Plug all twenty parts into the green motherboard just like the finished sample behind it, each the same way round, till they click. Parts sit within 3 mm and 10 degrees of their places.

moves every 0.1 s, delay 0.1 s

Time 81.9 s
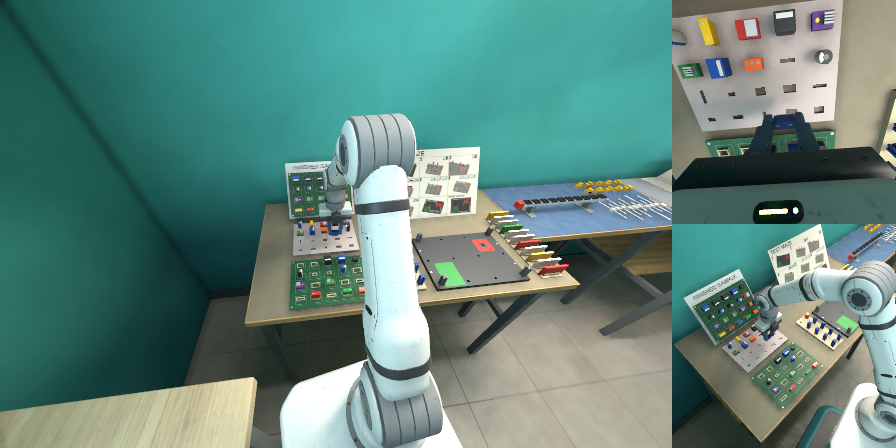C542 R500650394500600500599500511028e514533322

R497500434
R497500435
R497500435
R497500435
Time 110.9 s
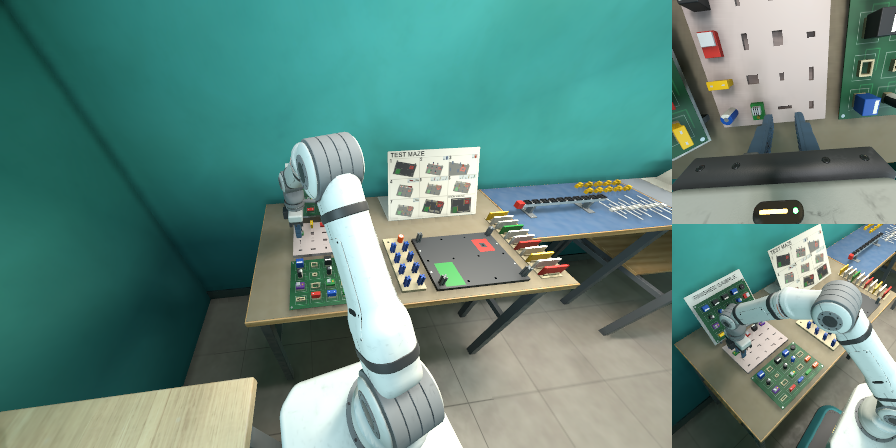C542 R464654409500600499511499401028e496549335

R498507521
hold
hold
R499499499501500500500
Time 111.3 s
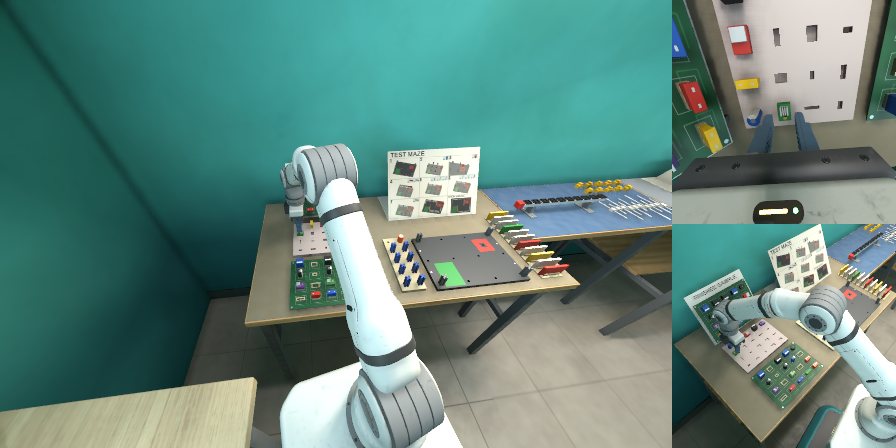C542 R464656415500600500511500401028e495553339

R499500500
R500501500
R500509500
R500517500
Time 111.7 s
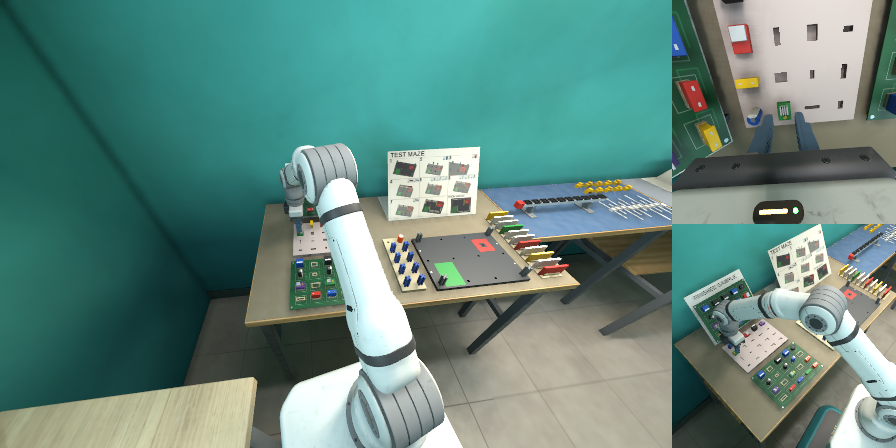C542 R464657415500600500511500401028e494553340

R500520500
R500516500
R500509500
hold
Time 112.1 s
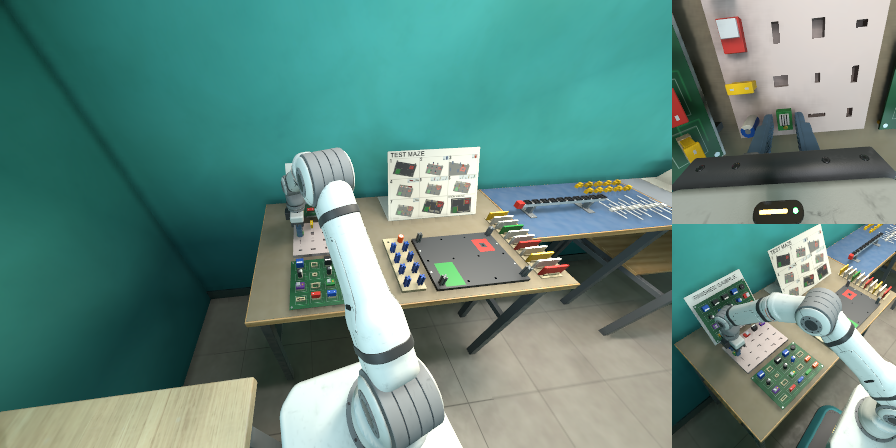C542 R464664415500600500511500401028e494556342

hold
R500499499500500500472
hold
R500500500
hold
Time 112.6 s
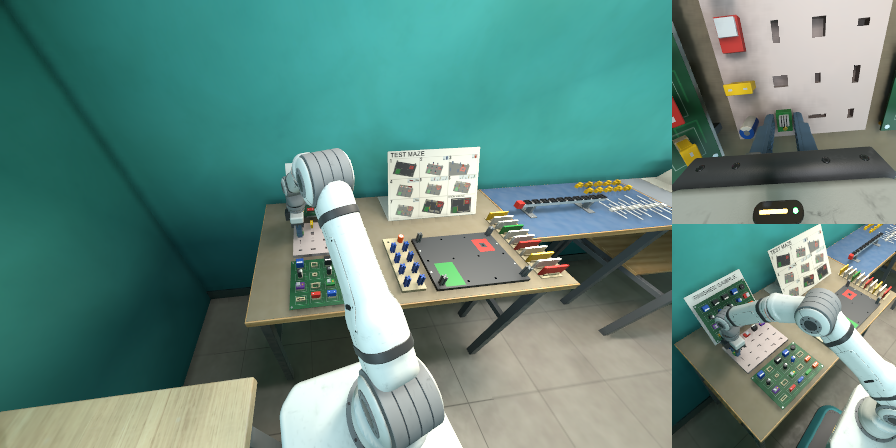C542 R464664415500600500511500401020e494556342

hold
hold
R501495500
R501488500
R500480500
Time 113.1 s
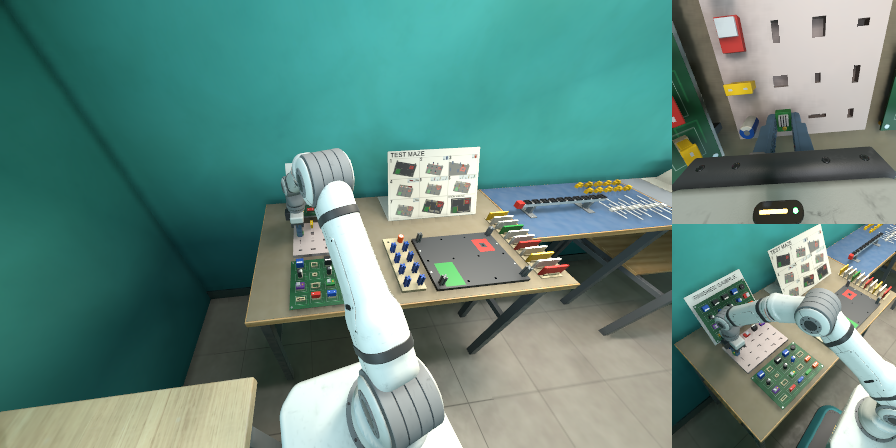C542 R464663415500600500511500401019e494555341

R500476498500498500500
R502476492500489500500
R505479483500476500500
R509487473500462500500
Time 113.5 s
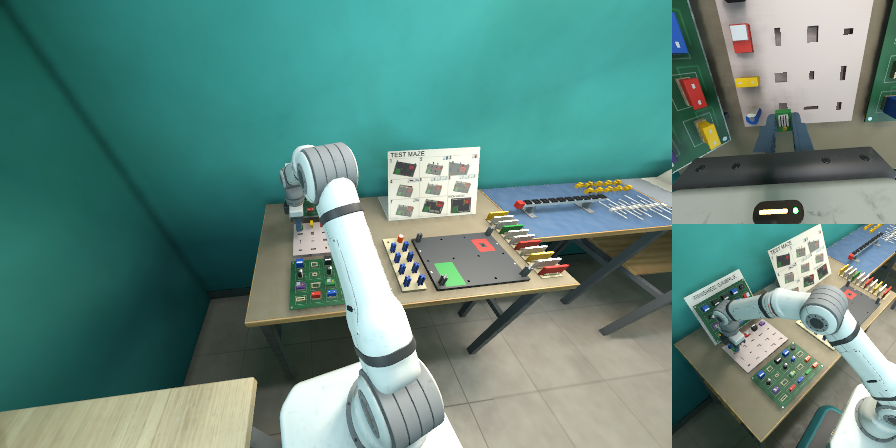C542 R465653413500600500522500402019e496549336

R511495467500452500500
R512499464499448500500
R512499464499447499500
R512499464500447500500
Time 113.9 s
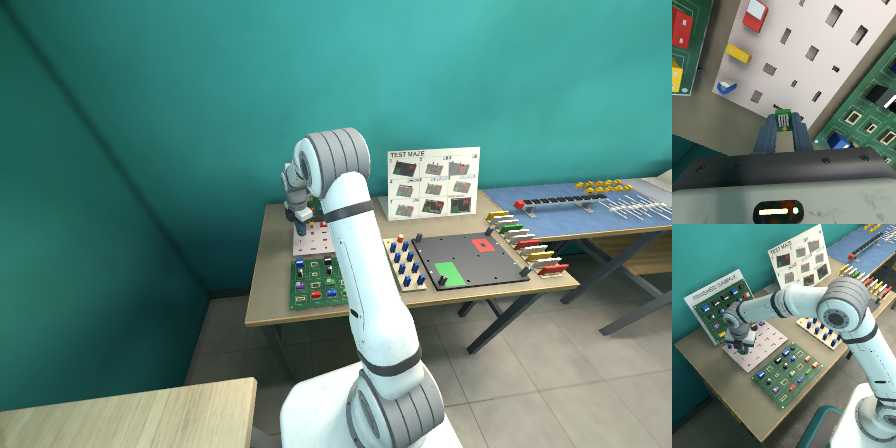C542 R469651399500600500579500438019e499540326

R512500463500446500500
R512500463500446500500
R512500464500446499500
R512499464500447499500
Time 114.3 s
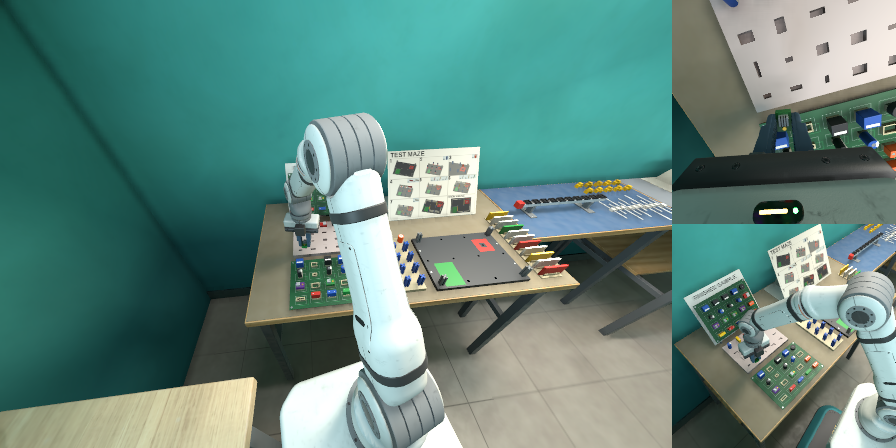C542 R473651384500600500599500511019e503532317

R512499464499447500500
R512499463499447500500
R512500463500446500500
R512504464500446500500
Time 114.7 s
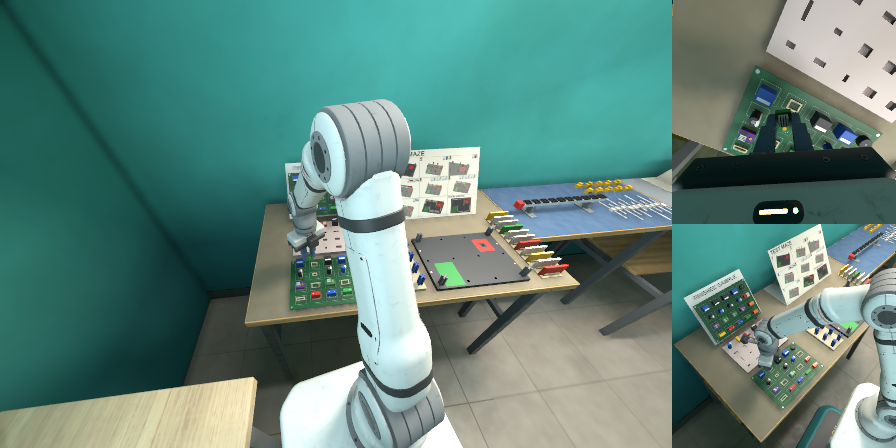C542 R478651368500600500563500577019e507527306

R512509465500448499500
R510514471500456499500
R507516478500467500500
R504511488499482500500
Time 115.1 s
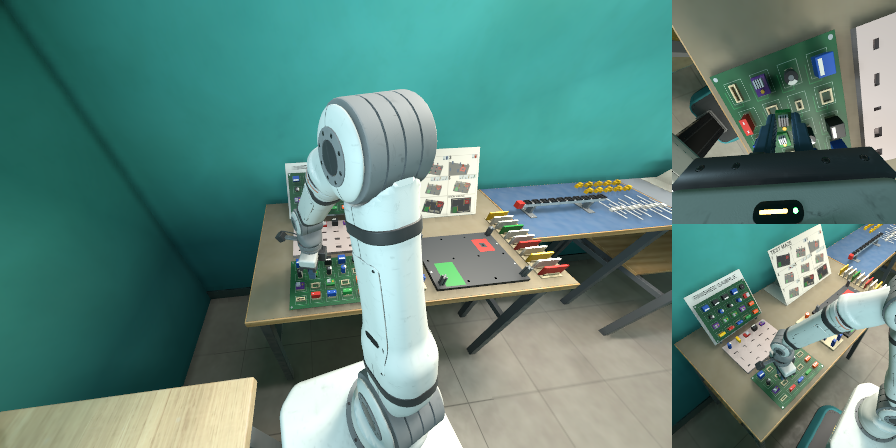C542 R483656355500600500500500600019e508525302

hold
R500500499500499500500
R500500500
hold
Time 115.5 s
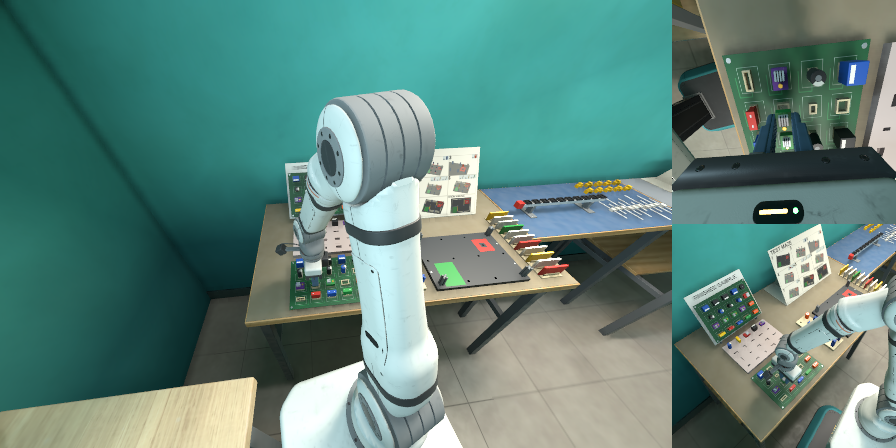C542 R483658353500600500489500599019e508525302

R500501501
R500507500
R500513500
R499514500
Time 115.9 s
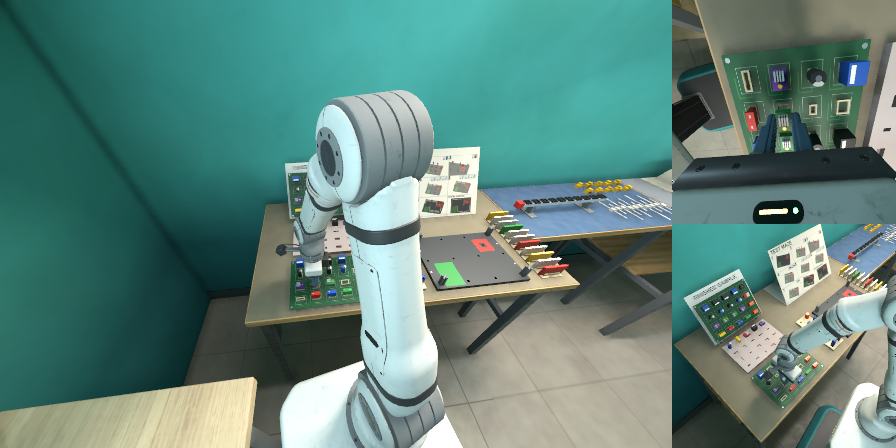C542 R483660353500600500489500599019e507526305

R499511501
R500510501
R502512500
R501514499
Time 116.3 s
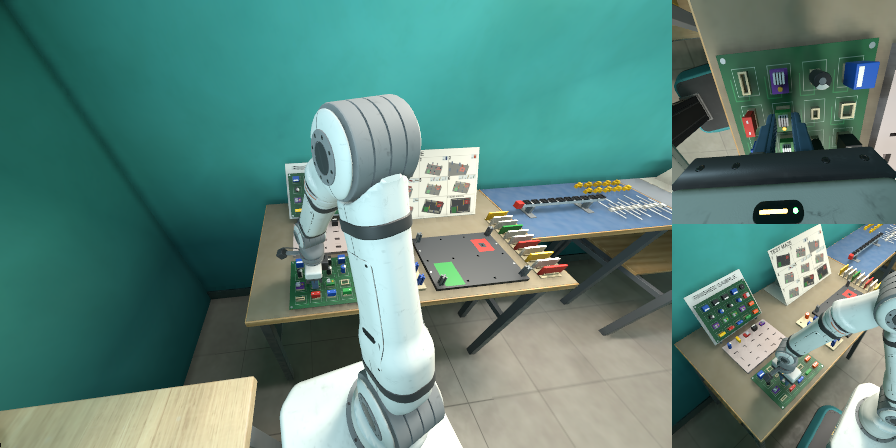C542 R483662354500600500489500599019e506527307

R500516498
R499513499
R500511500
R500505500
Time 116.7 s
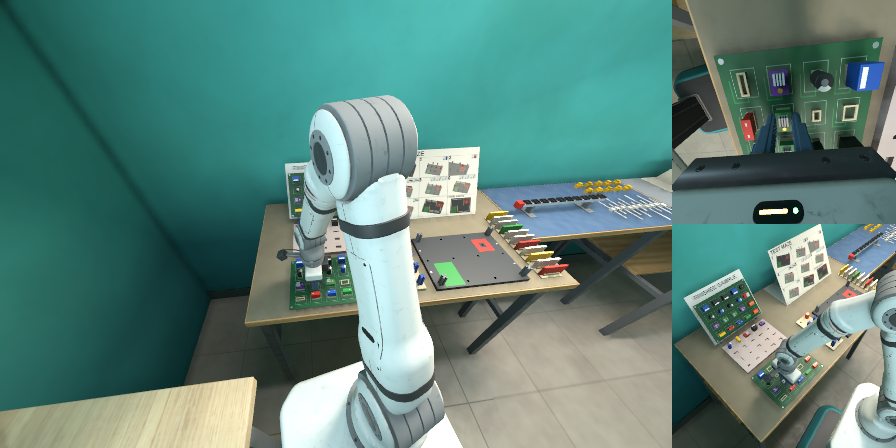C542 R483663353500600500489500599019e505527308

R500499500
R500497500
hold
hold
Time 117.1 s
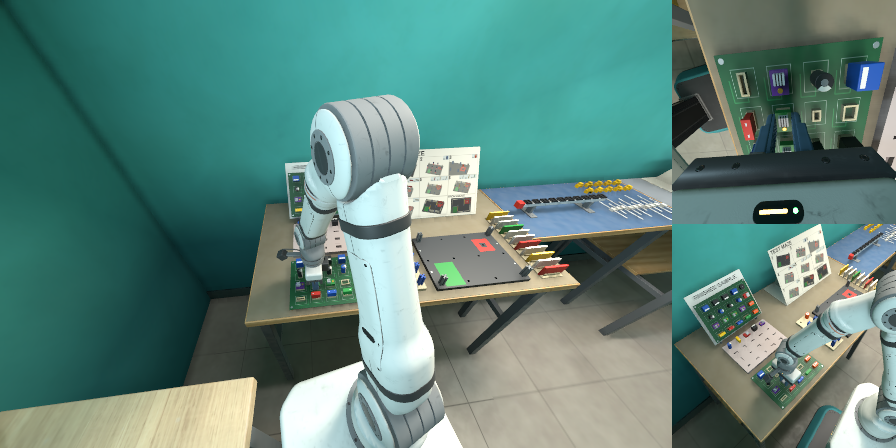C542 R483663353500600500489500599019e506527306

R500497500500500500510
R500497500500500500507
hold
hold
hold
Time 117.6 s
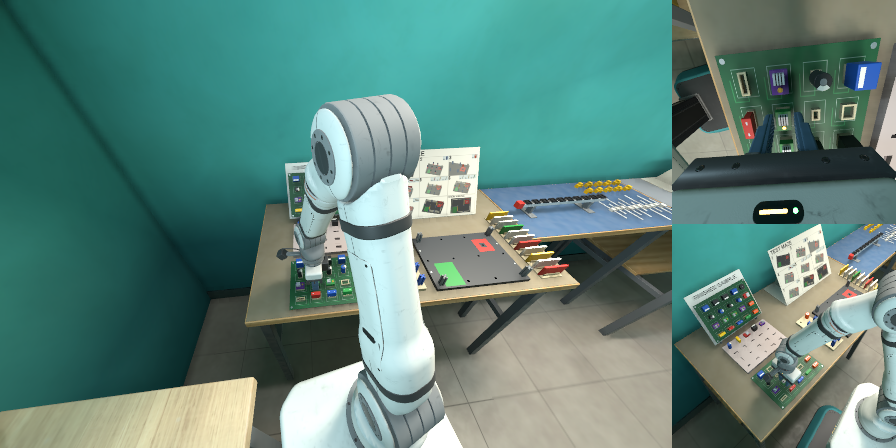C542 R483662353500600500489500599026e506527306

hold
R501495500
R500489500
R500480500
R499476502500501500494
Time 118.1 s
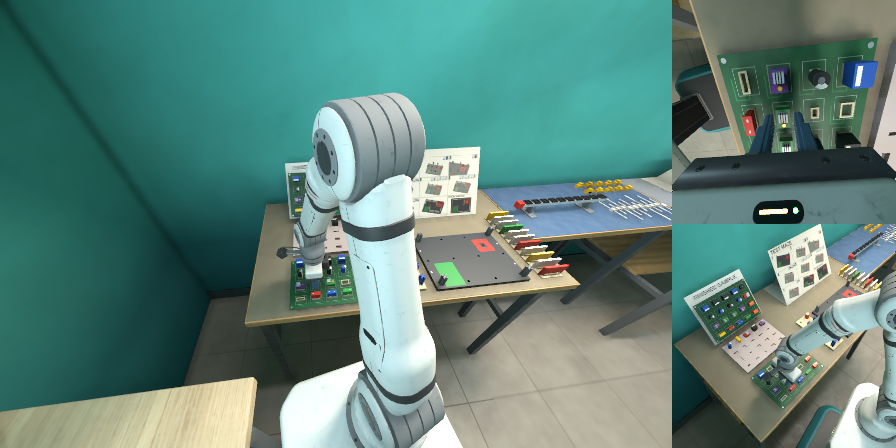C542 R483659353500600500489500599026e508525303

R499483514500509500500
R497494529500518500500
R494500547500528500500
R492500559500535500500
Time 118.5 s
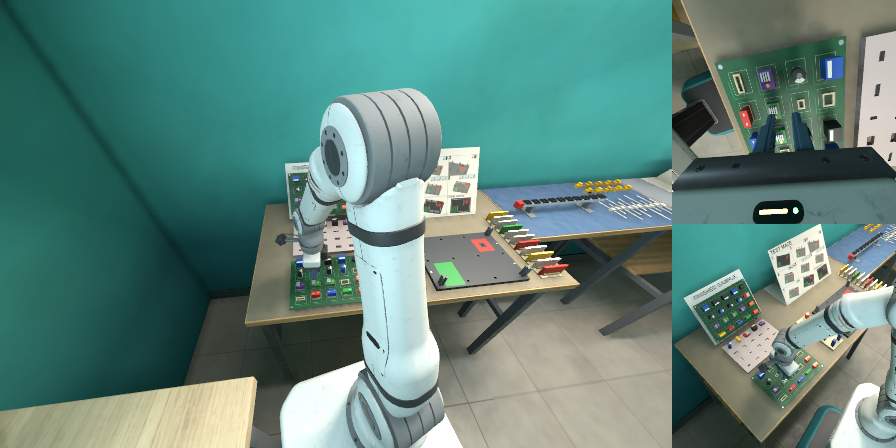C542 R482653361500600500507500600020e508526306

R492500564500539500500
R493501564500539500500
R492500564500539500500
R492500564500539500500
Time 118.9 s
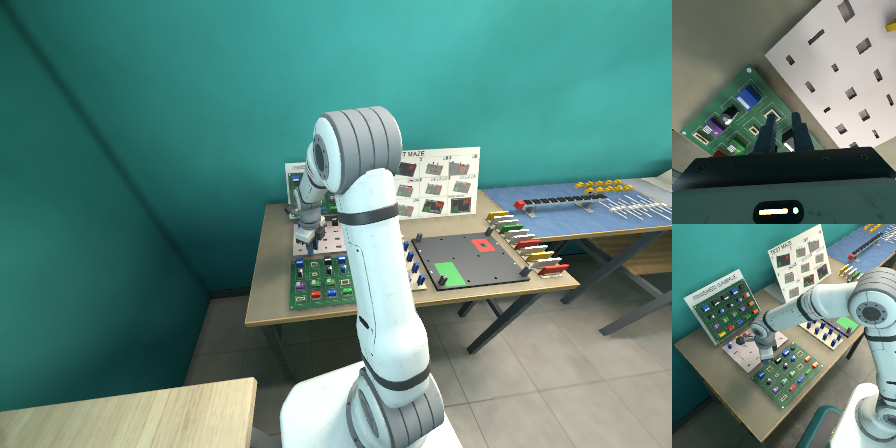C542 R479653387500600499559500581020e504536323

R492500564501539500500
R493500563501539500500
R493500558501535500500
R494502550501530500500
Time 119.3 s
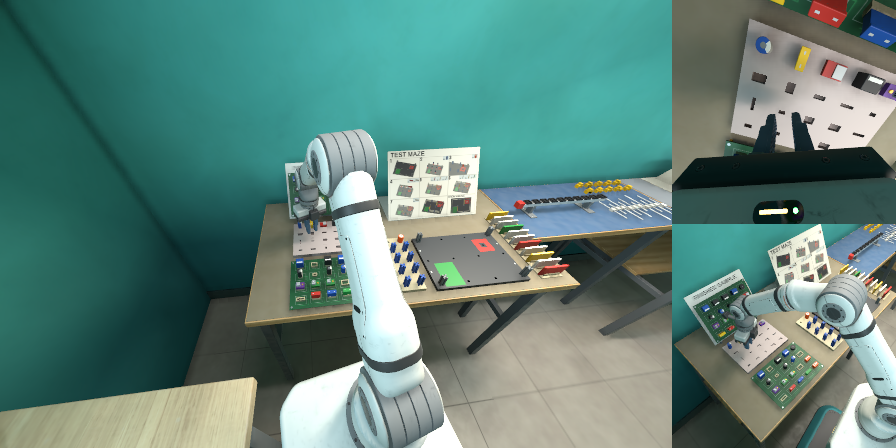C542 R477653414500600499593500537020e501550339

R496505534501521500500
R498507519501512500500
R499506507501505500500
R499502502
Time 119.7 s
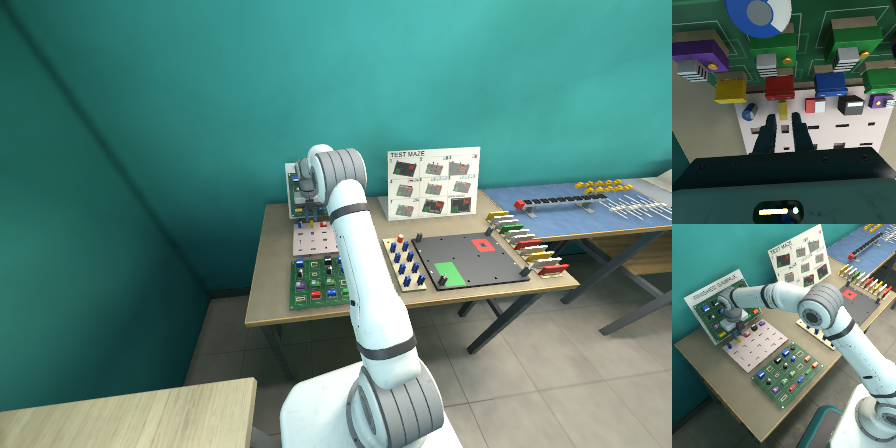C542 R475655427501600500599499511020e500558346

hold
hold
hold
R500507500
R500514500
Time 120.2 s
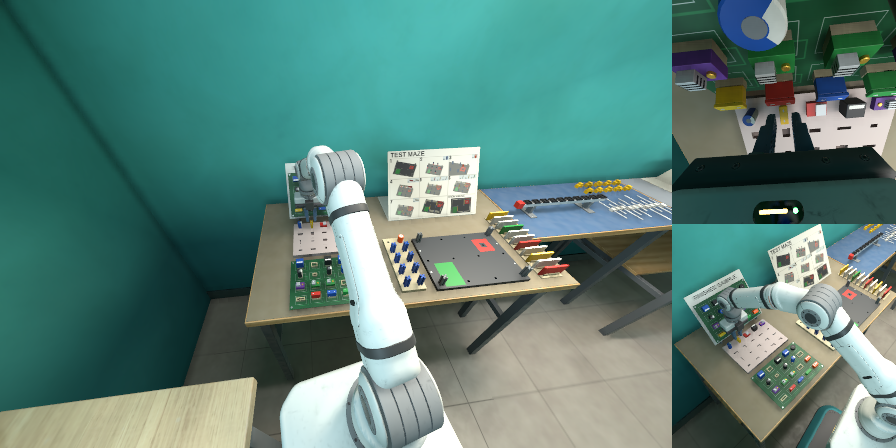C542 R475656427501600500599499511020e500559346

R500517499
R500513499
R500508499
hold
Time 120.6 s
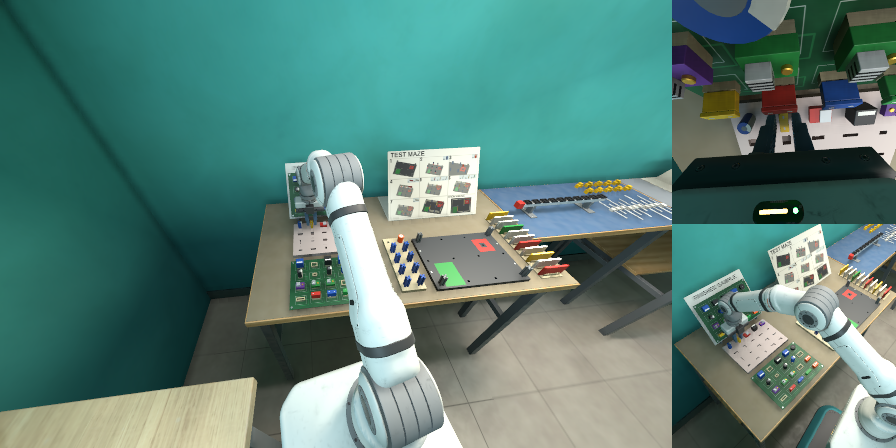C542 R475662427501600500599499511020e499561348

hold
R500499500500500500480
hold
hold
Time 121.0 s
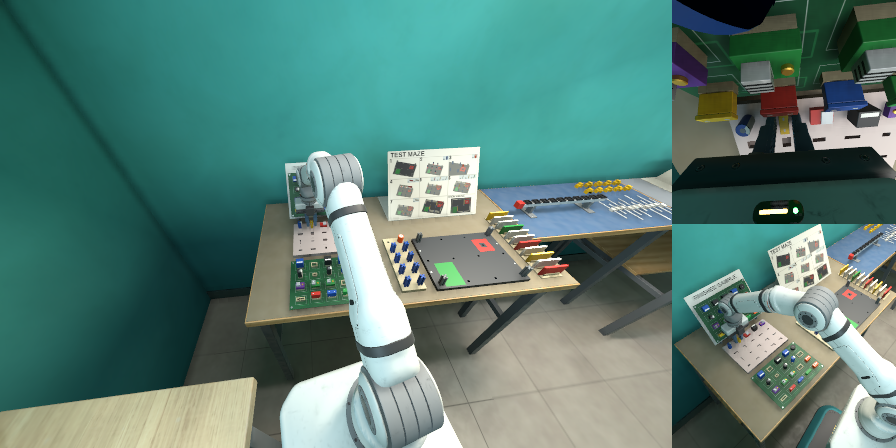C542 R475662427501600500599499511015e499561348

hold
hold
hold
R500494500
R500488500
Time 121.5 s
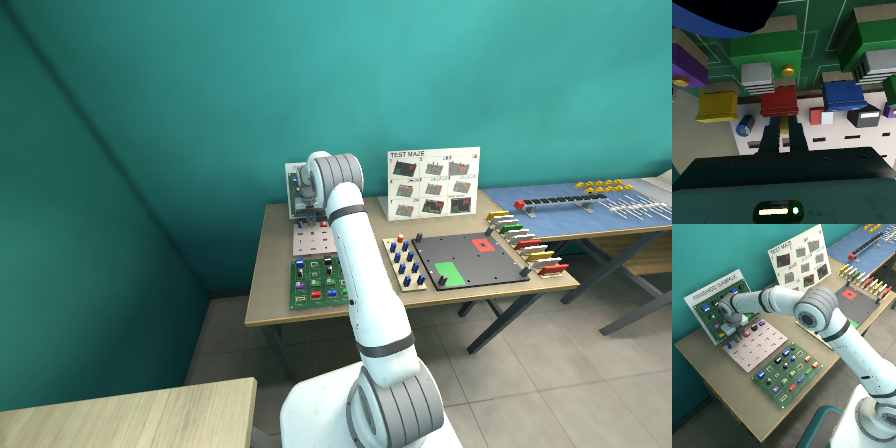C542 R475662427501600500599499511011e499561347

R500481500
R500477497500502500500
R500476486500508500500
R500478471499515500500
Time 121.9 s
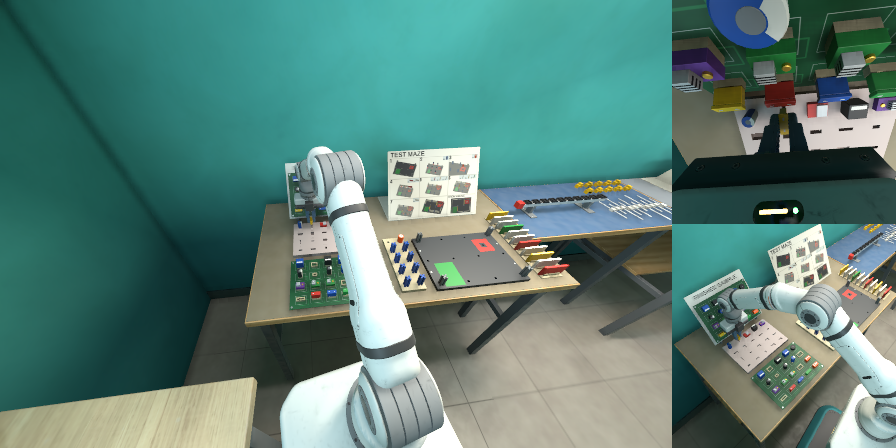C542 R475654426501600500600499508011e500556343

R499486454499523500500
R499495442500530500500
R498499436500533500500
R498499436499533500500
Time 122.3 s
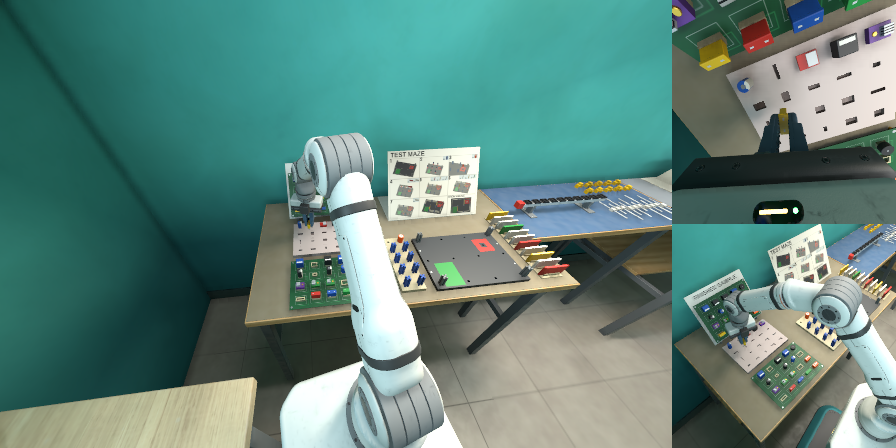C542 R474650406501600501596500473011e501541329

R499500437499533500500
R499500437499533500500
R498499436500533500500
R498499436500533500500
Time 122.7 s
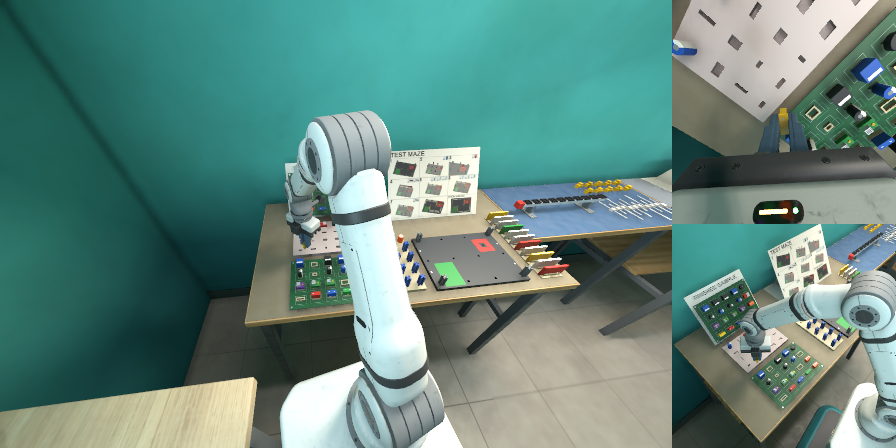C542 R473650380501600500573500431011e503530313

R499500436499533500500
R499500438499533501500
R499504444499530501500
R499508451499526500500
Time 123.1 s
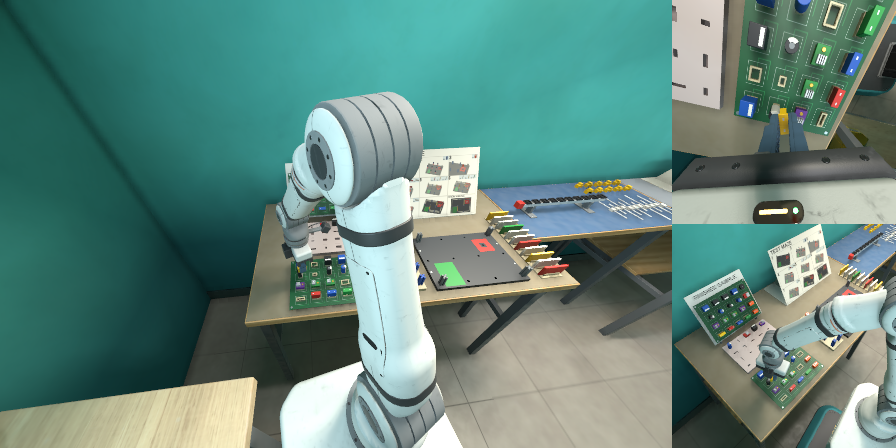C542 R472650353500600501533501406011e506523297

R499514466499518500500
R499517481500511500500
R500512492
hold
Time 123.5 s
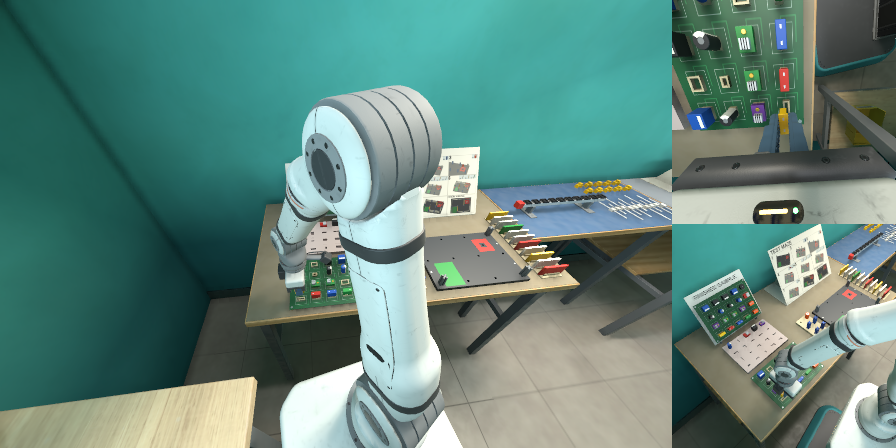C542 R472656341500600500511500401011e505523295

R500500500
hold
hold
hold
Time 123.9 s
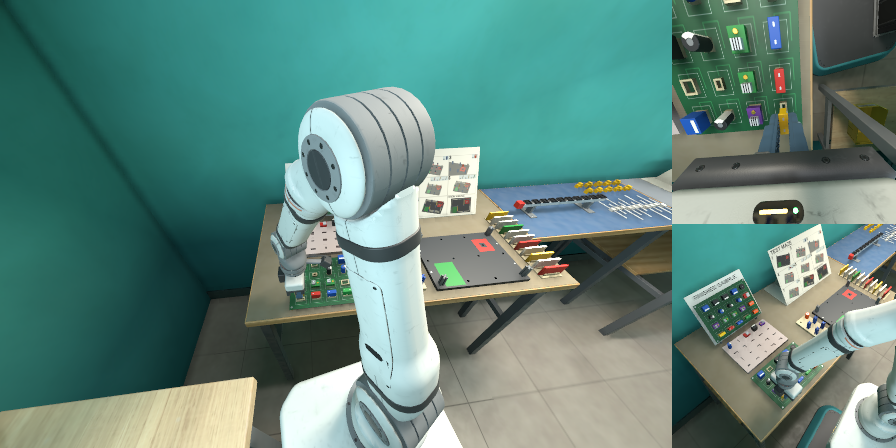C542 R472656341500600500511500401011e505523295

R500506500
R500513500
R501515499
R501512499
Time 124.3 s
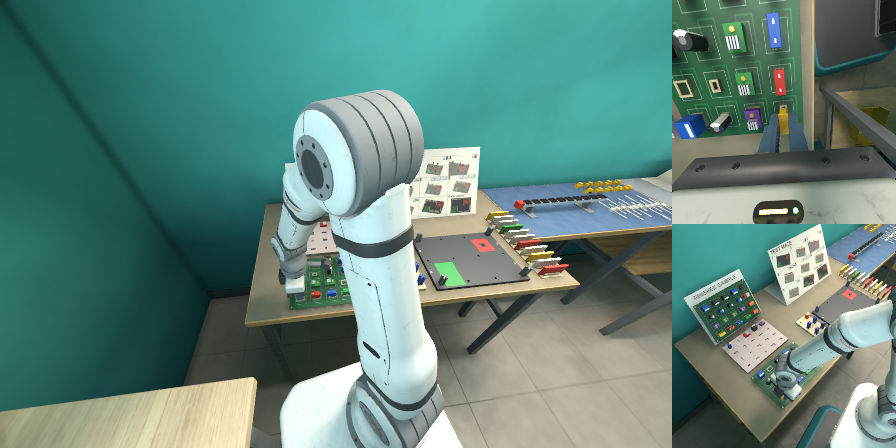C542 R472660341500600500511500401011e503525298

R500510499
R499513500
R500512501
R501509502
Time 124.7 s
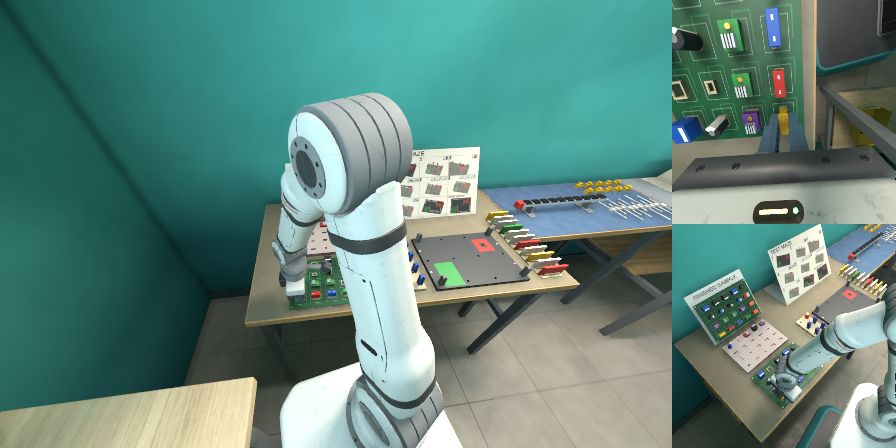C542 R471662341500600501511501401011e501525300

R501504501
R501499500
hold
R501498500
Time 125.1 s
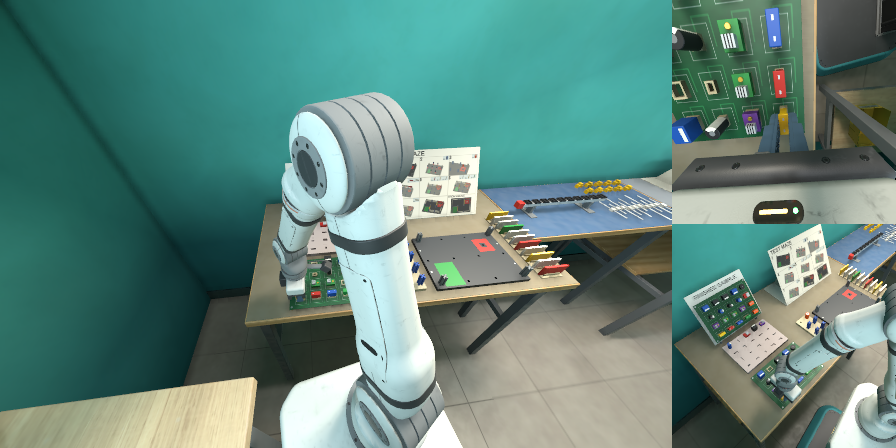C542 R472661341500600500511500401011e502525299

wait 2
R501499500500500500510
R501499500500500499507
hold
R500499500500500500500
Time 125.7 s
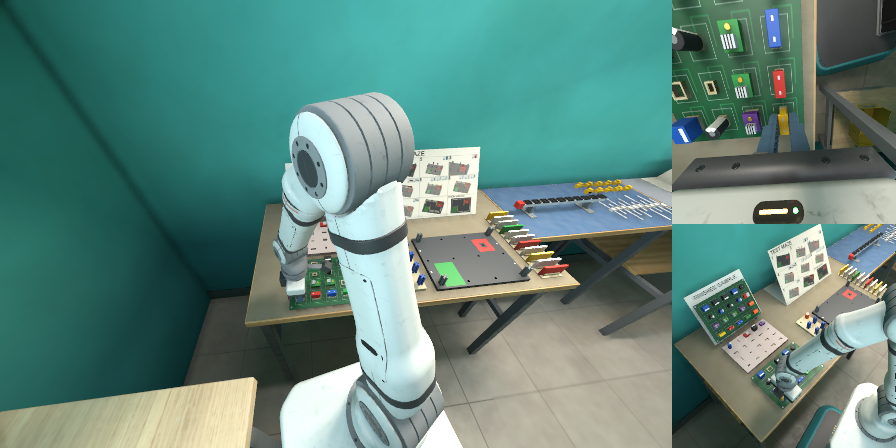C542 R472661341500600500511500401021e502525299

hold
hold
hold
hold
hold
